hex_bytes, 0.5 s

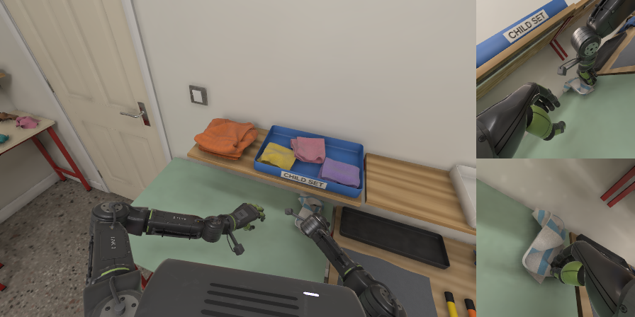R 319 902 541, 3 100 5, 63 -5 77, 0, tips 16 50 123, 21 63 125, 4 47 125, -13 50 121, -28 52 109. L 73 780 500, 37 88 29, -70 47 -54, 30, tips 15 -24 124, 21 -69 125, 4 -69 125, -12 -70 122, -28 -72 109. Base. Camera 923, 0 67 75, 100 0 0

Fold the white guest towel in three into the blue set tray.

7F27D87627BE7EE7FCFFF8008008008008008008008008008008008008008008007FE7FE804800800800B07800800800800800800800800800800800800800800800800800800
